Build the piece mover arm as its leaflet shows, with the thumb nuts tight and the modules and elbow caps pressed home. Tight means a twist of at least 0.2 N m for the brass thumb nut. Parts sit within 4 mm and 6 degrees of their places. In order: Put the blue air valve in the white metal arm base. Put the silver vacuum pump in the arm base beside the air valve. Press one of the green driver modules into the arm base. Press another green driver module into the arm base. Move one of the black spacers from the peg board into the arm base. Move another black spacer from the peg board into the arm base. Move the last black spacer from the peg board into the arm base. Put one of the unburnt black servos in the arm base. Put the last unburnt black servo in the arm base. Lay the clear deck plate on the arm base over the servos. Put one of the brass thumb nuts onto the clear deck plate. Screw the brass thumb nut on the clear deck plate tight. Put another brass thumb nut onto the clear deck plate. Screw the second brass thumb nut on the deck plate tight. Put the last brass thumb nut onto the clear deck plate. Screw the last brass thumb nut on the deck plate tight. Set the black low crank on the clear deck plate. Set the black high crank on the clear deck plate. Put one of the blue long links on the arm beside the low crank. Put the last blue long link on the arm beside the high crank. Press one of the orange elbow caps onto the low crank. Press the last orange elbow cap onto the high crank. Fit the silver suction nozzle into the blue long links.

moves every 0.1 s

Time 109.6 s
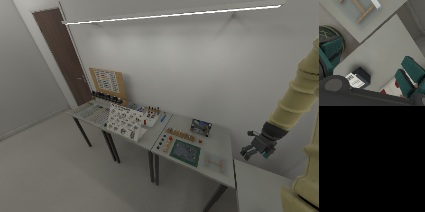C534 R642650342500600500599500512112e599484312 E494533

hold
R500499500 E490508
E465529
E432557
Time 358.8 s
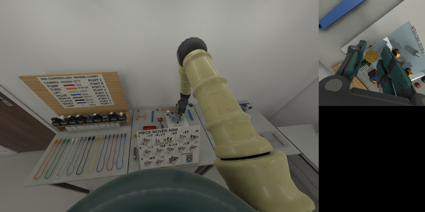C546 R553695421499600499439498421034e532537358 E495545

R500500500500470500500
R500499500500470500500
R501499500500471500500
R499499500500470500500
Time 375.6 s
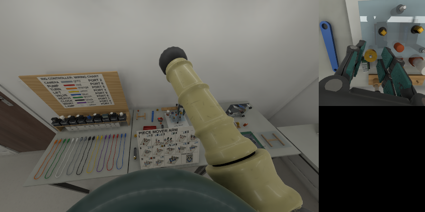C546 R553695421499600500401499516034e514544355 E495545

hold
hold
hold
hold
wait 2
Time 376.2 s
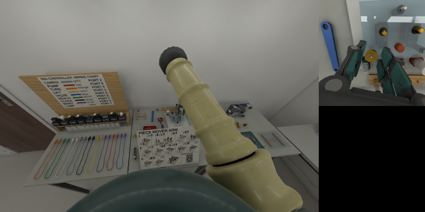C546 R553695421499600500401499516034e514544355 E495545

hold
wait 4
R501499499500500499503
R501499499500500499503
R500499499500500499496
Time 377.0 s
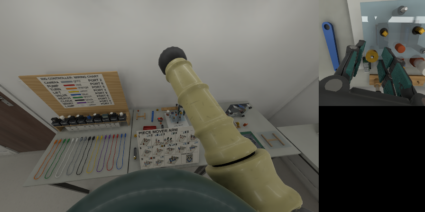C546 R553695421500600500401500516037e513544355 E495545

hold
hold
hold
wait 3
R500499500500500500467
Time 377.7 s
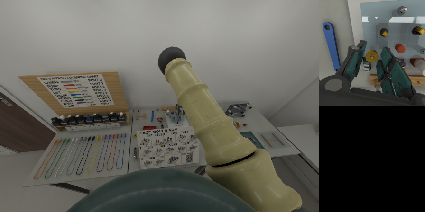C546 R553695421500600500401500516033e513544355 E495545

hold
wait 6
R500500500
hold
hold
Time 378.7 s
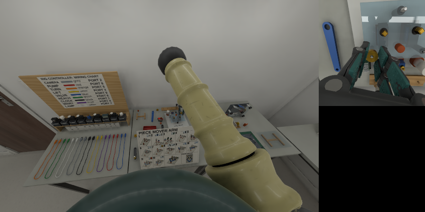C546 R553695421500600500401500516021e513544355 E495545

hold
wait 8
R500500500500500500515
R500500500500500500513
hold
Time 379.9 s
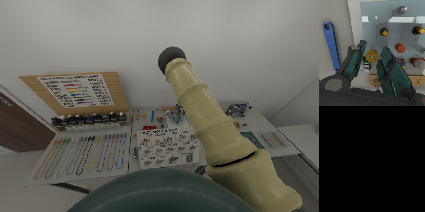C546 R553695421500600500401500516034e513544355 E495545

hold
hold
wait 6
R500499500500493500500
R500499500500481500500
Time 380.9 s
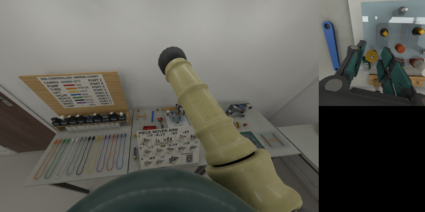C546 R553695421500600500401500511034e513544355 E495545

R500500499500473500500
R500500499500470500500
R499500500500469500500
R500499501500470500500
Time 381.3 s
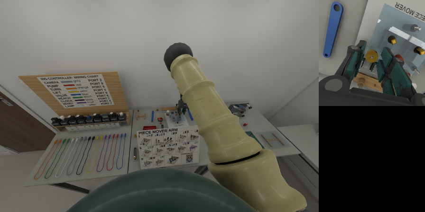C546 R553695421500600500405500468035e520541356 E495545

R500499500500470500500
R500500500500470500500
R500500500500470500500
R500500499500470500500
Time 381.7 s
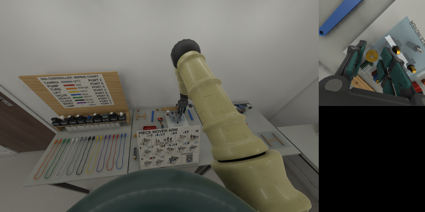C546 R553695421500600500430500428035e527538358 E495545

R500499499500470500500
R500499499500470500500
R499499500500471500500
R500500500500471500500
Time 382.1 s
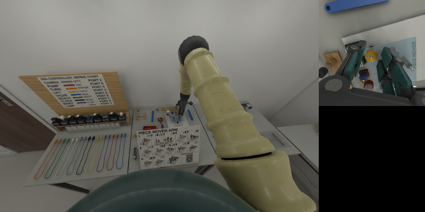C546 R553695421500600500470500405035e534536358 E495545

R500500500500470500500
R500500500500470500500
R500500500500470500500
R500500500500470500500
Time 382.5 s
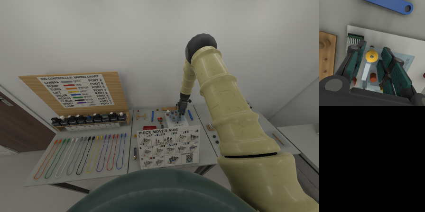C546 R553695421500600500516500401034e541534359 E495545

R500499500500471500500
R499499500499471500500
R500500499499470500500
R500500499500470500500
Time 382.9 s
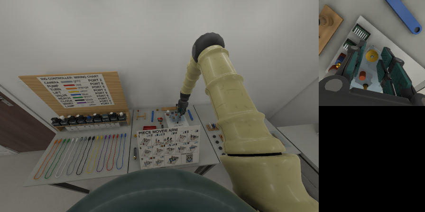C546 R553695421500600500553500415035e548534359 E495545

R500499500500470500500
R499499500500470500500
R499500500500470501500
R500500500500471501500
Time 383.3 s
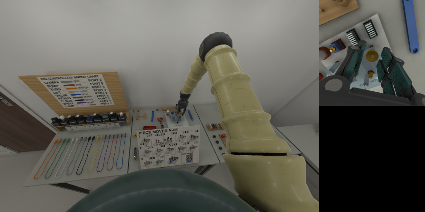C546 R553695421500600500586500449035e555533360 E495545

R501500500500470500500
R500499500500477500500
R499499500500490500500
hold
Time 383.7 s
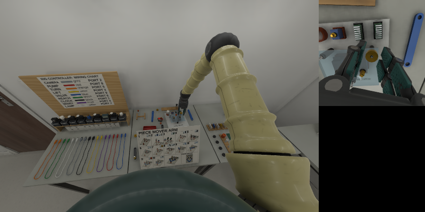C546 R553695421500600500599500484034e560534360 E495545

R499500499500500500500
hold
hold
hold
hold
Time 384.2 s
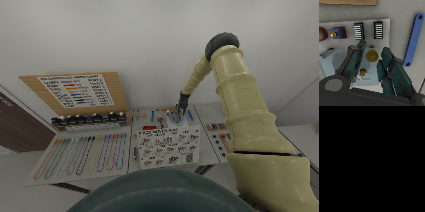C546 R553695421500600500599500484035e560534360 E495545

R500499500500500500465
hold
hold
hold
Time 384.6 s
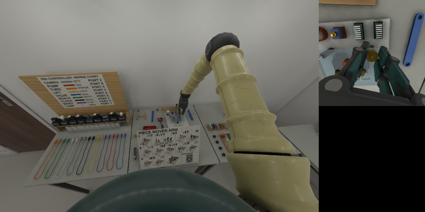C546 R553695421500600500599500484021e561534360 E495545

hold
hold
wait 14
R499500500500504500500
R499500500500510500500
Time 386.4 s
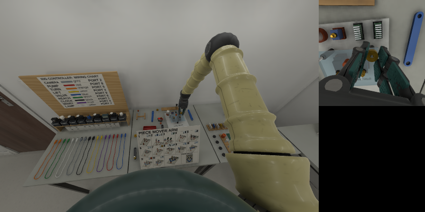C546 R553695421500600500598500480021e560534360 E495545

R499500500500514500500
R500500500500515500500
R500500500500515500500
R500500500500515500500
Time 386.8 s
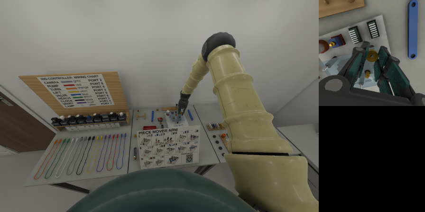C546 R553695421499600500592500461021e557533360 E495545

R500500500500515500500
R500500500500515500500
R499500500500515499500
R499500500500515499500
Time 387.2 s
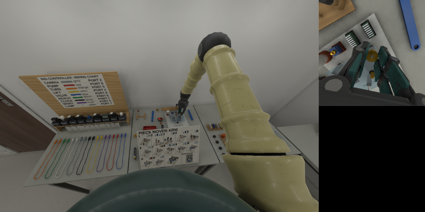C546 R553695421500600500579500439021e553533360 E495545

R500500499500515500500
R500499499500515500500
R500499499500515500500
R500499499500516500500
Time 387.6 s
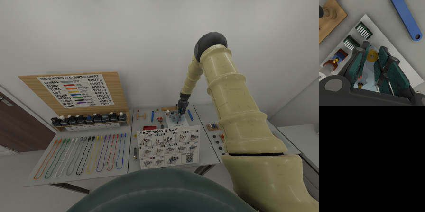C546 R553695421500600500565500424021e549533359 E495545

R500499499500516500500
R499499500500515500500
R499499500500515500500
R499499500500515500500
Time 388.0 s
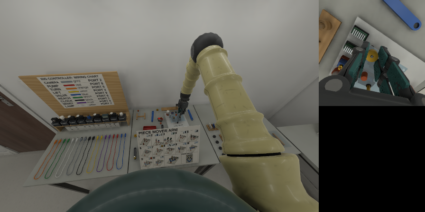C546 R553695421500600500543500410021e545534359 E495545

R500499500500512500500
hold
hold
R500499500500503500500
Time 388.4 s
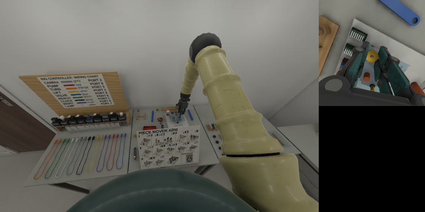C546 R553695421499600500535500406021e544534359 E495545

R500500500500516500500
R499500500500529500500
R499500500500535500500
R499500500500537499500
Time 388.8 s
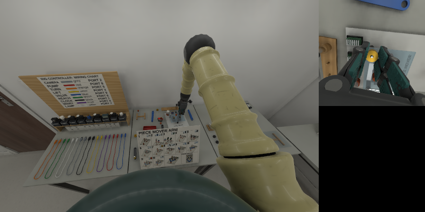C546 R553695421499600500493500400021e538535359 E495545

R500500500500537499500
R500500500500537500500
R500500500500536500500
R500500500500536500500
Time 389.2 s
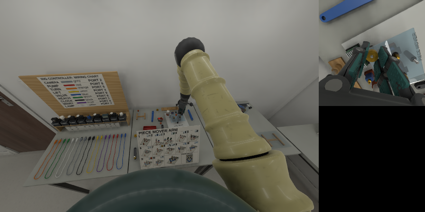C546 R553695421499600500441500419021e529537358 E495545

R499499500500536499500
R500499500500537499500
R499499500500537500500
R500499499500535500500
